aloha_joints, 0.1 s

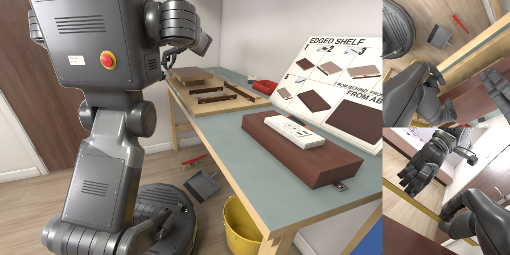R joints 79 4 -60 32 -67 96 90, 538 13 954, -15 26 -95, -47 83 30, 0, tips 15 38 124, 23 51 125, 8 49 125, -10 43 56, -22 42 51. L joints 72 39 -81 119 61 -56 -158, 451 -17 946, 48 -85 -22, 11 -19 97, 17, tips 17 -24 107, 17 -69 108, 6 -43 74, -10 -40 66, -21 -39 60. Torso joints 287. Base. Camera -513 -380 1147, 85 20 -49, 22 -98 -3
[1.260, 0.673, -1.411, 2.076, 1.059, -0.985, -2.766, 0.18, 0.017, -0.024, 0.107, 0.017, -0.069, 0.108, 0.006, -0.043, 0.074, -0.010, -0.040, 0.066, -0.021, -0.039, 0.060, 1.386, 0.064, -1.049, 0.566, -1.166, 1.683, 1.571, 0.00, 0.015, 0.038, 0.124, 0.023, 0.051, 0.125, 0.008, 0.049, 0.125, -0.010, 0.043, 0.056, -0.022, 0.042, 0.051, 0.287, 0.000, 0.000, 0.000]

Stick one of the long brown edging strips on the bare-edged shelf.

[1.259, 0.643, -1.415, 2.034, 1.064, -0.963, -2.795, 0.18, 0.017, -0.024, 0.107, 0.017, -0.069, 0.108, 0.006, -0.043, 0.074, -0.010, -0.040, 0.066, -0.021, -0.039, 0.060, 1.386, 0.064, -1.049, 0.567, -1.166, 1.683, 1.571, 0.00, 0.018, 0.056, 0.117, 0.021, 0.043, 0.122, 0.005, 0.039, 0.118, -0.010, 0.043, 0.056, -0.021, 0.041, 0.051, 0.287, 0.000, 0.000, 0.001]
